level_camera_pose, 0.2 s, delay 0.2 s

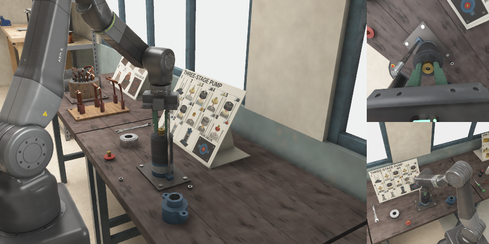R -70 431 1030, 0 100 0, 99 0 -13, 24. Base. Camera 606, 0 37 93, 100 0 0
R482608507500600500599500487024 B500500500

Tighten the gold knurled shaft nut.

R482608507500600500553500415000
